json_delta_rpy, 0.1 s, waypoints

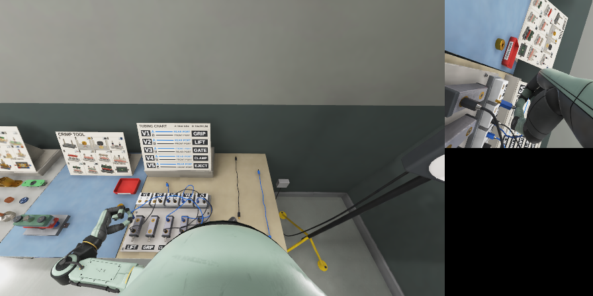R 361 444 131, 58 -71 -41, 78 63 0, 0, tips 23 46 130, 26 62 132, 8 55 75, -13 52 67. Base. Head 0 49. Camera 108 0 903, 66 0 -75, 0 -100 0

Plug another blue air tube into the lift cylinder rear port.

{"arm": {"position": {"x": 1.9, "y": -0.8, "z": -8.3}, "rotation": {"roll": 0.1, "pitch": 0.6, "yaw": 0.0}, "thumb": {"thumb_x": 1.2, "thumb_y": 11.6, "thumb_z": -6.2}, "index": {"index_x": 1.8, "index_y": -11.6, "index_z": -7.5}, "middle": {"middle_x": 0.0, "middle_y": 0.0, "middle_z": 0.1}, "ring": {"ring_x": 0.0, "ring_y": 0.2, "ring_z": -0.3}}, "base": {"forward": 0.7, "left": 0.0, "turn_left": 0.0}}
